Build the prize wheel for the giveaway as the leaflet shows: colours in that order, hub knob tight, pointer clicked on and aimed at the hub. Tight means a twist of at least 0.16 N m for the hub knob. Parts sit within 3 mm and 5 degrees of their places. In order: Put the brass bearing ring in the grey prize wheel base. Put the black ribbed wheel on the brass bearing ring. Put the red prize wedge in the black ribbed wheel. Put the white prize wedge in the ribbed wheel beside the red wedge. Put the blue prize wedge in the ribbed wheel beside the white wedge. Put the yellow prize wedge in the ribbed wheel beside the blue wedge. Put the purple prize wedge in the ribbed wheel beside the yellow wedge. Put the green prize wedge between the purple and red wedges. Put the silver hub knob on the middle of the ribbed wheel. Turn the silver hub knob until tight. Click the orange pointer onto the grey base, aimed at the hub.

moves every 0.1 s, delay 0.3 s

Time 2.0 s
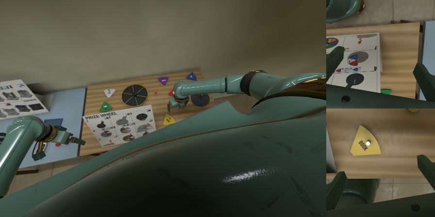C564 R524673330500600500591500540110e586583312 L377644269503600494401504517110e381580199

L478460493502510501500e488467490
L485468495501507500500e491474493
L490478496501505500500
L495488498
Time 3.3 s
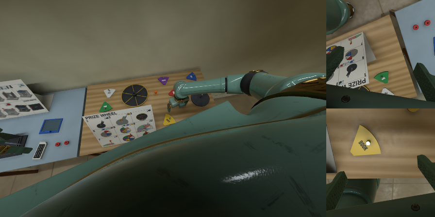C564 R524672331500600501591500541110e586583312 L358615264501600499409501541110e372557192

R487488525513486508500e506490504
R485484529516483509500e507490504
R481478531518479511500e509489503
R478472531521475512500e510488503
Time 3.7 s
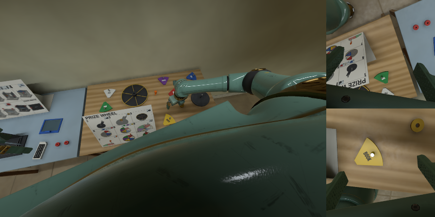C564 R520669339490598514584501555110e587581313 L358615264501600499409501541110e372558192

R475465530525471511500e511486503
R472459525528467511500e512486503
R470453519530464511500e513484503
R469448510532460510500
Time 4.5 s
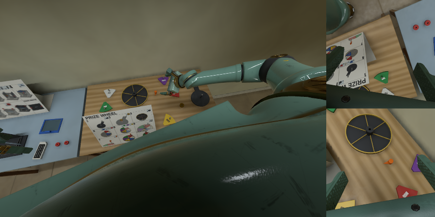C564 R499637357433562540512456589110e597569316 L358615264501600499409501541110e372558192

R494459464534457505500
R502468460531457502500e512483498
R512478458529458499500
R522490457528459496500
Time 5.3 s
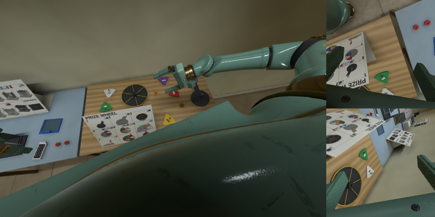C564 R501611328414547480455412488110e608553314 L358615264501600499409501541110e372557192

R547514506517479480500
R548513513516484479500
R547511519516487479500
R547508523515490479500
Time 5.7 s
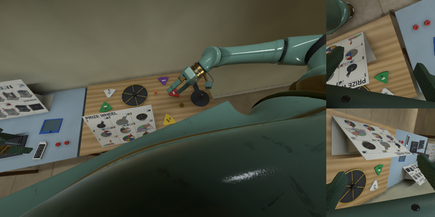C564 R519617325438572468449432447110e611548312 L358615264501600499409501541110e372558192

R545504525514493479500
R542501525513496480500
R539498524512497482500
R534496522510499484500e504497496
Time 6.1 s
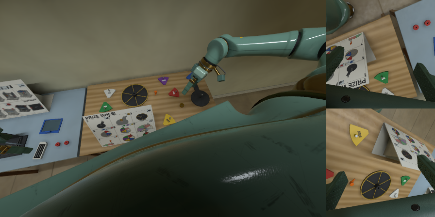C564 R538620334467592479443463427110e614544310 L358615264501600499409501541110e372558192

R530495519509500486500e503501496
R525495516508500488500e503499497
R519495513506501491500
R513495509505501494500
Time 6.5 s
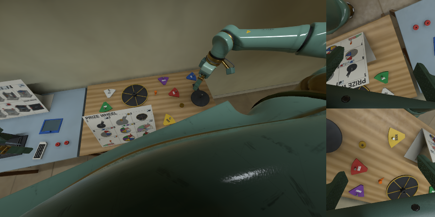C564 R553619343490599493439488422110e616542308 L358615264501600499409501541110e372558192

R508497505503501496500
R504499502
hold
hold
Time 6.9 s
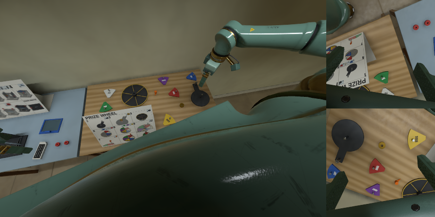C564 R559617347499600500438499422110e616541307 L358615264501600499409501541110e372557192

hold
B503501502
B510504505
B517507508
B521509510
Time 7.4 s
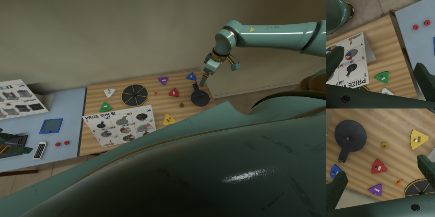C564 R559617348500600500438500422110e616541308 L358615264501600499409501541110e371557192

B523510511
B523509511
B519507509
B511505505
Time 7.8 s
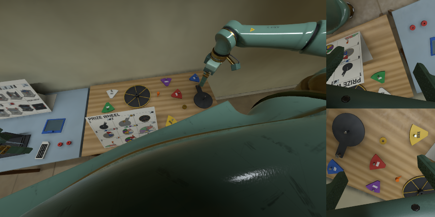C564 R559617348500600500438500422110e615541309 L359615264501600499409501541110e371557192

hold
hold
hold
hold
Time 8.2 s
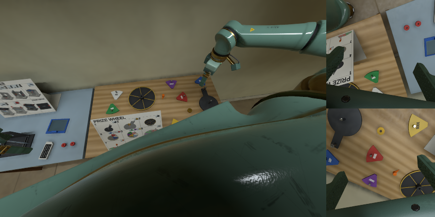C565 R560617347500600500438500422110e617541307 L359615264501600499409502541110e372557191

hold
hold
hold
hold
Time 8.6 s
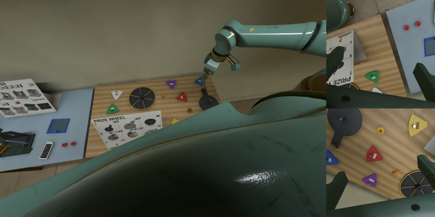C564 R559617348500600500438500422110e616541308 L358615264501600499409501541110e371557192

hold
R500503500 L500503500
R500507500e500509499 L500507500e498501500
R500511500e501516499 L500511500e497503500
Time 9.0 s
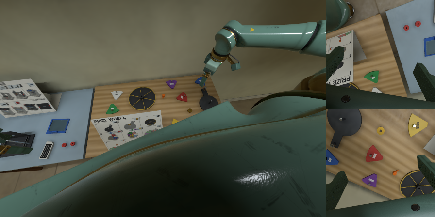C564 R559617348500600500438500422110e616541308 L358615264501600499409501541110e371558192

R500514499e501519499 L500514500e497508500
R500517500e500521499 L500517500e498513500
R500522500e500524500 L500521500e499517500
R500526500e500525500 L500525500e499519500
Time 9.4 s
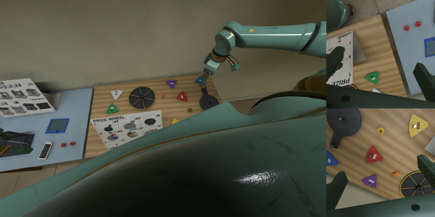C564 R559617348500600500438500422110e616543307 L358615264501600499409501541110e371556192

R500528500e500526500 L500529500e499521501
R500526500e500526500 L500527500e499521500
R500524500e500525500 L500524500e499520500
R500522499e500524500 L500522499e499519500
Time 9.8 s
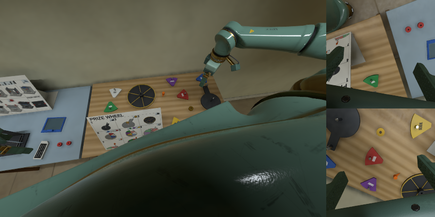C564 R559618347500600500438500422110e616545307 L359616264501600499409501541110e370555192

R500522499e500523500 L500521499e499519500
R501522500e500523500 L500521500e499520500
R501522500e500523500 L500522500e499520501
R500521500e500522500 L501521500e499519500
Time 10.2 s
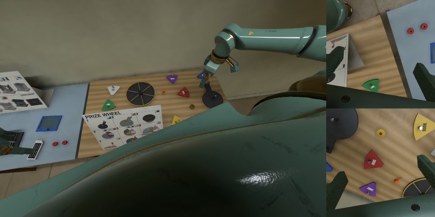C564 R560619347500600500438500422110e617545306 L359617263501600499409501541110e370554192

R500520500e500521500 L501520500e499518500
R500519499e500521500 L500520500e499517501
R500519500e500520500 L500519499e499516501
R500518500e500518501 L500517499e499515500
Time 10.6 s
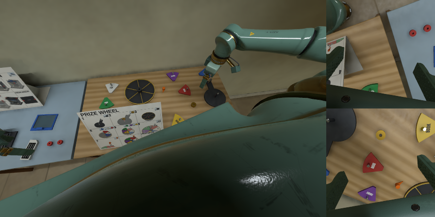C564 R560619346500600500438500422110e617545306 L359617263501600499409501541110e370552191

R500518500e500519501 L500518500e499516501
R501519500e500519500 L500519500e499517501
R501518500e500518501 L500518500e499515501
R500517500e500518501 L500518500e498515501
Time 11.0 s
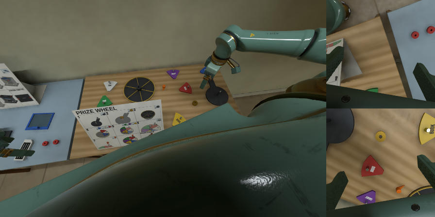C564 R560619345500600500438500422110e618546305 L360617262501600499409501541110e370551190

R500521499e500522501 L500522500e498518501
R500524499e500524501 L500523500e499519501
R500522500e500522501 L500521499e499517501
R500520500e500520502 L500519499e499516501
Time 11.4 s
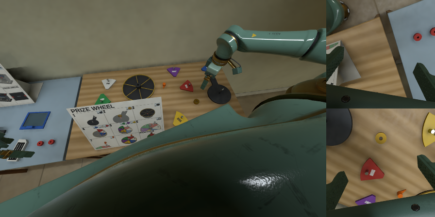C564 R561618344500600500438500422110e618545304 L360617261501600499409501541110e370550189

R500520500e500520501 L501520500e498516501
R500521500e500521501 L501521500e498516502
R500520500e500520501 L499520500e498515502
R500519500e500519501 L500519500e498515502
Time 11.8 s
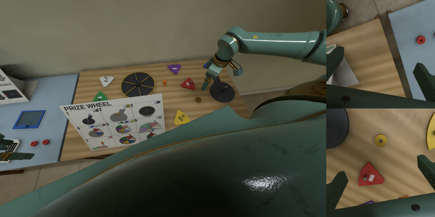C564 R562619342500600500438500422110e619545303 L361617259501600499409501541110e370548188

R500519499e500519501 L500519500e498514501
R500520499e500520501 L500520499e498514502
R500519500e500519501 L500520499e498513502
R501518500e500518501 L500518500e498512502
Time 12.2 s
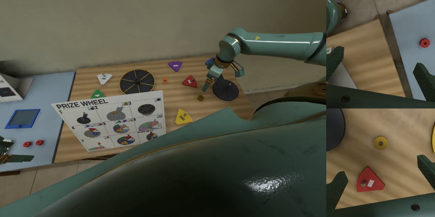C564 R563619340500600500438500422110e620545301 L362617257501600499409501541110e371545186

R501516500e501516501 L500515500e498510502
R500512499e501515501 L501512499e498507501
R500507499e501510500 L501508499e499505501
R500503500 L500503500e500502500
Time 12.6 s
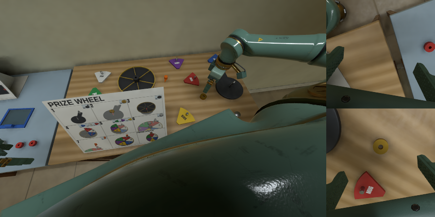C564 R564618338500600500438500422110e622544299 L363616254501600499409501541110e371542185

hold
hold
hold
hold
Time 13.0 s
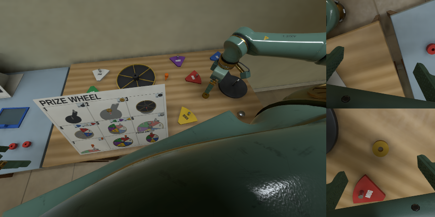C564 R564616337500600500438500422110e622542298 L363614253501600500409501541110e371538183

R500508499500504500460
R501517498500508500460
R501528498500512500460
R501534498500515500490
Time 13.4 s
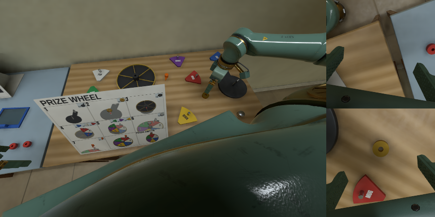C564 R564617337500600500437500422110e622543298 L363614253501600499409501541110e371539183

R501530499500514500500
R501521499500510500500
R500511499501506500500
hold
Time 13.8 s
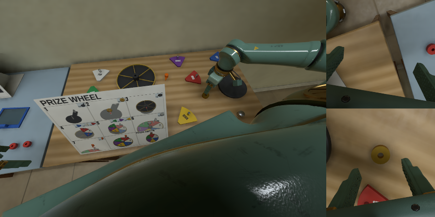C564 R565629336500600499424500435064e620548299 L363614253501600499409501541110e371539183

hold
hold
R500507501
R500515502
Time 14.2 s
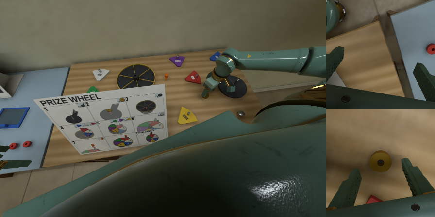C564 R565633336500600500419500441064e620549299 L363614253501600499409501541110e371539183

R500520502
R499520501500499500500
R500515500
R500507499
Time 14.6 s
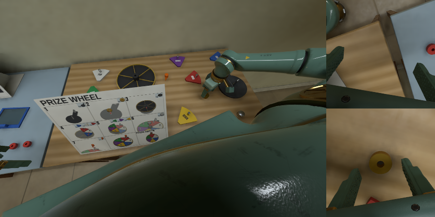C564 R565637336500600500419500441064e619552300 L363614253501600499409501541110e371539183

R501502499
hold
R500500500
R500500500500500500463
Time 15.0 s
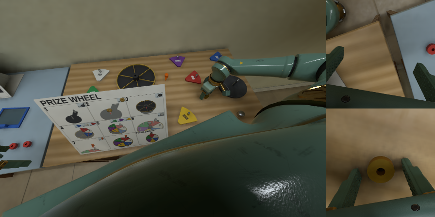C564 R564642336500600500420500440064e618554300 L363614253501600499409501541110e371539183

hold
hold
hold
hold
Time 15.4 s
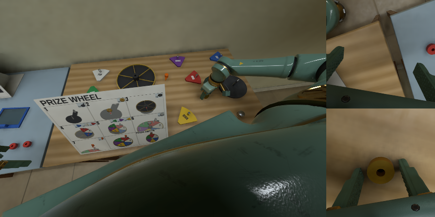C564 R565643336500600500420500440039e618554301 L363614253501600499409501541110e371539183

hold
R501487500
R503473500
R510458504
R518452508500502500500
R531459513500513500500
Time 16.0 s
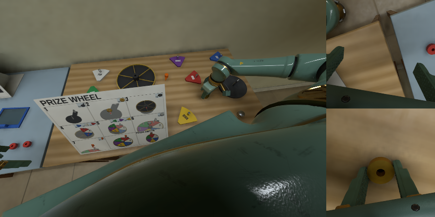C564 R565639336500600500420500440039e619551300 L363614253501600499409501541110e371539183

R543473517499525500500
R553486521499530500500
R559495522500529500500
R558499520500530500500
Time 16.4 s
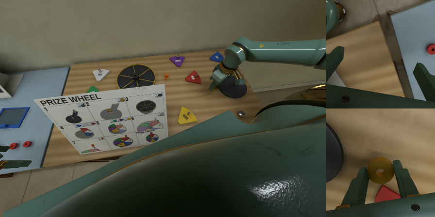C564 R575622340500600500413500451028e625538294 L363615253501600499409501541110e371539184

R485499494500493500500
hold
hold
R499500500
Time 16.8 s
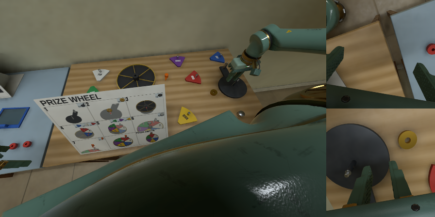C564 R596620348500600499401500489027e626534291 L363614253501600499409501541110e371539183

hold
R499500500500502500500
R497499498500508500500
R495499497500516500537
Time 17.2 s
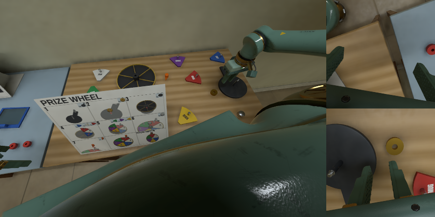C564 R586620345500600500404500471027e626535292 L363614253501600499409501541110e371539183

R494499496500525500500
R492499497500532500500
R491499497500535500500
R490500497500536500500
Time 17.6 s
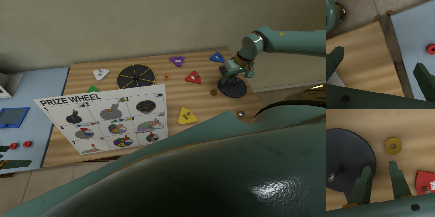C564 R585620344500600500401500487045e626535292 L363614253501600499409501541110e371539183

R492502497500536500500
R493507497500534500500
R494518498500527500500
R494528498500518500500
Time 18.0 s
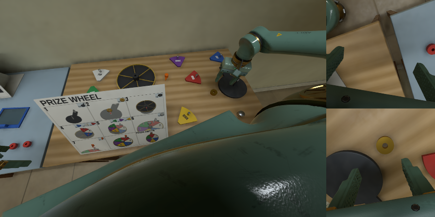C564 R581620343500600500407500538064e625537293 L363614253501600499409501541110e371539183

R496529499500509500500
R498523499
R500513499
hold
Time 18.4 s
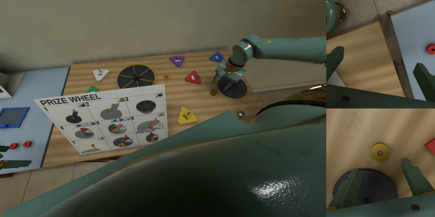C564 R578628342500600500426500567064e623543296 L363614253501600499409501541110e371539183

hold
hold
hold
R499507500
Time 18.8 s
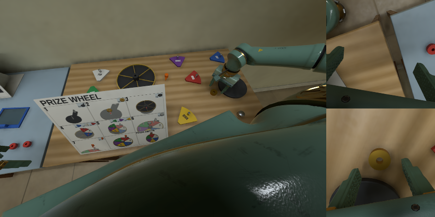C564 R578633342500600500427500568064e623544296 L363614253501600499409501541110e371539183

R498515499
R499521499
R500521500
R499516500
R500508500
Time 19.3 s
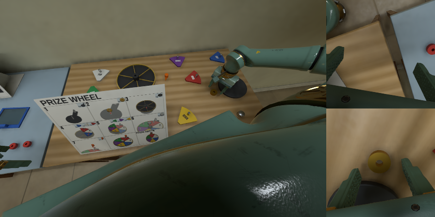C564 R577637342500600500427500568064e622548297 L363614253501600499409501541110e371539183

R500503500
hold
hold
R500500500500500500463
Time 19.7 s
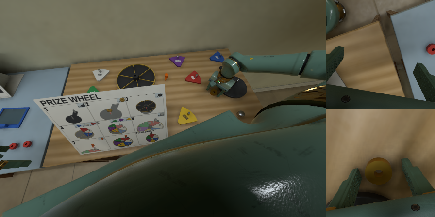C564 R577643342500600500427500568064e621551298 L363614253501600499409501541110e371539183

hold
hold
R500501500500500500515
hold
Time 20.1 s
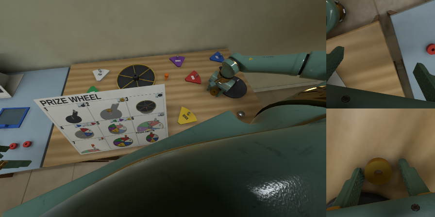C564 R577643342500600500427500568038e621550298 L363614253501600499409501541110e371539184

hold
hold
hold
hold
R501499500500500500474
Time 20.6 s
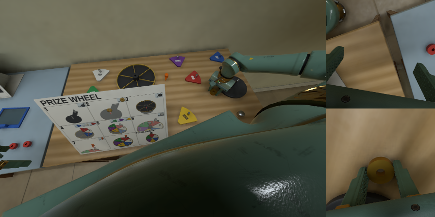C564 R577643342500600500427500568053e621551298 L363615253501600499409501541110e371539183

R501498500
hold
hold
hold
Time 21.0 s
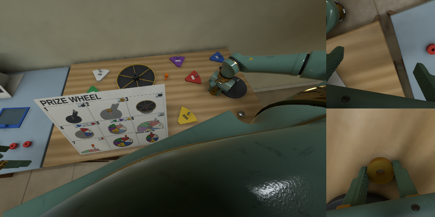C564 R578643342500600500427500568038e621550298 L363614253501600499409501541110e371539183

hold
R501488499
R501476500
R504461502
R510452504499502500500
R519454506499510500500
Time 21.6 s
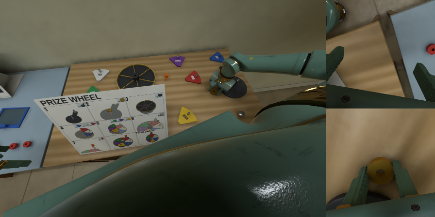C564 R578638342500600500427500568038e622547297 L363614253501600499409501541110e371539183

R527465507500520500500
R539480513500528500500
R548493518500533500500
R547501518500534500500
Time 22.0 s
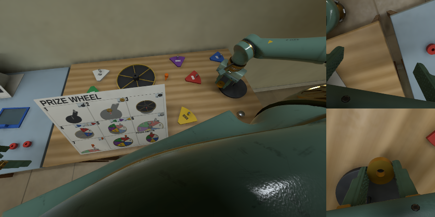C564 R583622344500600500434500575038e626536292 L363615253501600499409501541110e371539183

R540503515500532500500
R529504510500520500500
R520506507500508499500
R511504503
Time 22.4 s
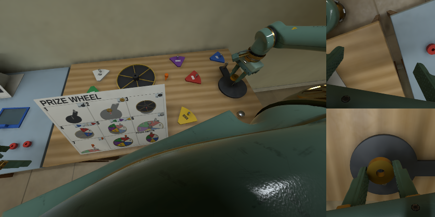C564 R602619350499600500475500597038e626532291 L363614253501600499409501541110e371539183

R504501501
hold
hold
hold
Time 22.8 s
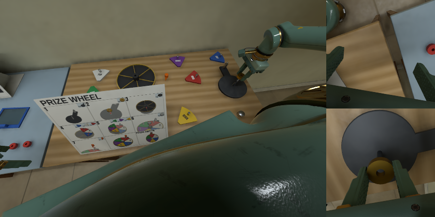C564 R609621353500600500488500599038e626533291 L363614253501600499409501541110e371539183

R499504499
R498508499
R499510499
R500510499
R500509499
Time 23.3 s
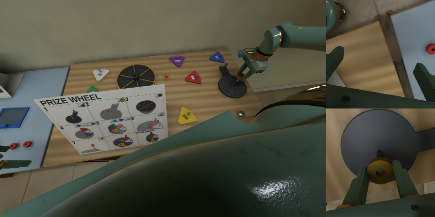C564 R609622353500600500487500599038e626534292 L363614253501600499409501541110e371539183

R500506499
R500505499
R500505499
hold
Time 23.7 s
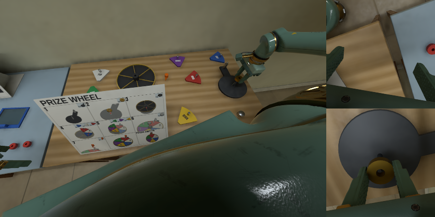C564 R609627353500600500487500599038e626536292 L363614253501600499409501541110e371539183

hold
hold
hold
hold
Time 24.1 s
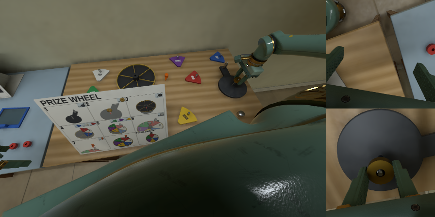C564 R609628352500600500487500599038e626537293 L363614253501600499409501541110e371539183

R499508500
R499517499
R500520499
R501519500
R501514500
R501509500
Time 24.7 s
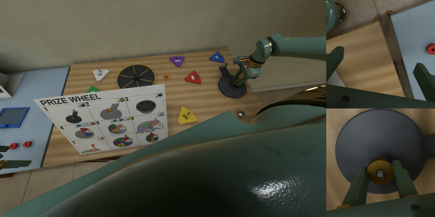C564 R609633352500600500487500599038e625540294 L363614253501600499409501541110e371539183

R501505500
R500504500
hold
hold
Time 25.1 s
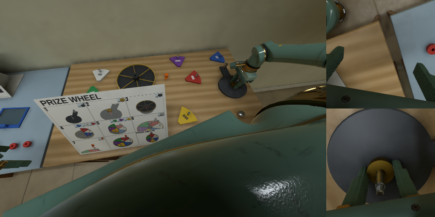C564 R609639352500600500487500599038e624543295 L363614253501600499409501541110e371539183

hold
R500500500500500500514
hold
hold
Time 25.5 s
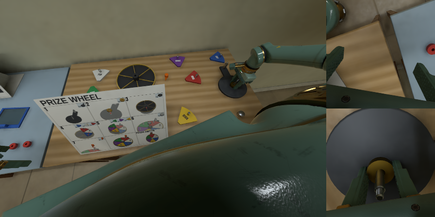C564 R609639352500600500487500599038e624544295 L363614253501600499409501541110e371539183

hold
R500492500
R500480499
R495465500
